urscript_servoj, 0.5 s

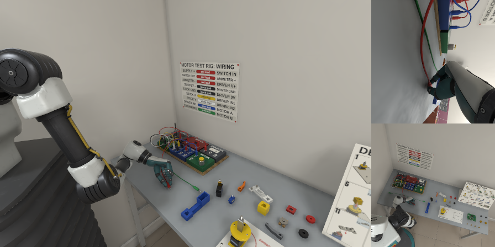R joints -9 13 82 -38 -103 57, 178 -455 13, -73 -21 -65, 27 -96 1, 0, tips 15 35 124, 16 56 126, 7 43 68, -10 40 61, -21 39 55. Torso joints 452. Base. Camera -463 -476 580, 91 -11 -41, -15 -99 -7
servoj([-0.1581, 0.2341, 1.4303, -0.6546, -1.8012, 0.9943])
rq_move(255)
set_thumb([0.015, 0.035, 0.124])
set_index([0.016, 0.056, 0.126])
set_middle([0.007, 0.043, 0.068])
set_ring([-0.010, 0.040, 0.061])
set_little([-0.021, 0.039, 0.055])
set_torso([0.452])
set_base([0.000, 0.000, 0.0000])

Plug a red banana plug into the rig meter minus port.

servoj([-0.2449, 0.2778, 1.6867, -0.6851, -1.8882, 1.0182])
set_thumb([0.015, 0.040, 0.123])
set_index([0.017, 0.050, 0.124])
set_middle([0.007, 0.044, 0.065])
set_ring([-0.010, 0.041, 0.058])
set_little([-0.021, 0.040, 0.053])
set_base([0.000, 0.000, 0.0002])
